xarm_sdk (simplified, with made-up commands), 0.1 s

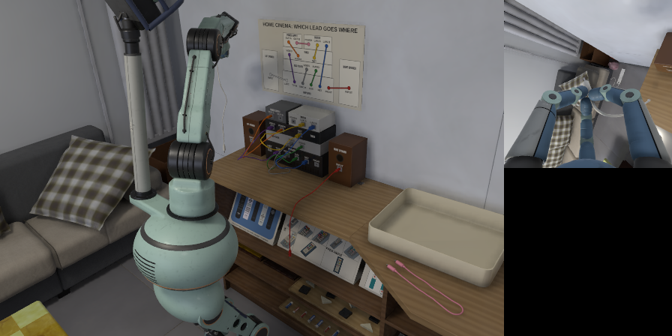R 526 493 519, 29 73 -61, -22 -57 -79, 3, tips 0 -9 146, 8 5 137, -10 2 137. Base. Camera -712 -991 923, 61 65 -45, 70 -71 -7
arm.set_servo_cartesian([525.8, 493.3, 518.9, -127.9, -0.1, -21.5])
arm.set_gripper_position(17)
arm.move_thumb(0.0, -8.7, 145.6)
arm.move_index(8.0, 5.1, 137.3)
arm.move_middle(-9.7, 2.5, 136.9)
base.move(0.0, 0.0, 0.0)

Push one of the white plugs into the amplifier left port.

arm.set_gripper_position(3)
arm.move_thumb(0.0, -2.1, 143.0)
arm.move_index(-2.4, -0.1, 129.8)
arm.move_middle(1.3, -1.2, 129.4)
